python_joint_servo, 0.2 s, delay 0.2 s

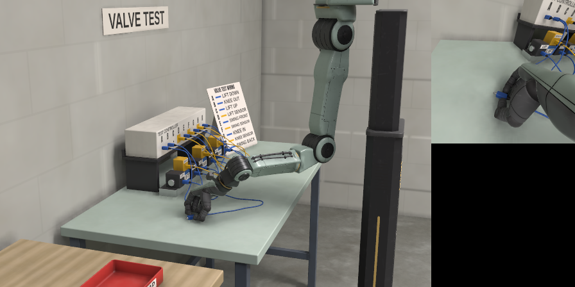R joints -49 1 91 -38 -70 102, 503 306 -3, 26 34 -90, 79 -62 0, 7, tips 23 37 127, 24 75 129, 8 52 87, -13 48 77. Torso joints 733. Base. Camera -183 2071 748, 31 -92 -24, -95 -32 -1
arm.servo_j([-0.851, 0.019, 1.587, -0.668, -1.219, 1.780])
arm.gripper.move(0.007)
arm.move_thumb(0.023, 0.037, 0.127)
arm.move_index(0.024, 0.075, 0.129)
arm.move_middle(0.008, 0.052, 0.087)
arm.move_ring(-0.013, 0.048, 0.077)
torso.move(0.733)
base.move(0.000, 0.000, 0.000)

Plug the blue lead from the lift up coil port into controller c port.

arm.servo_j([-0.852, 0.020, 1.580, -0.671, -1.217, 1.784])
arm.gripper.move(0.001)
arm.move_thumb(0.024, 0.050, 0.123)
arm.move_index(0.026, 0.063, 0.124)
arm.move_middle(0.008, 0.052, 0.081)
arm.move_ring(-0.013, 0.049, 0.072)
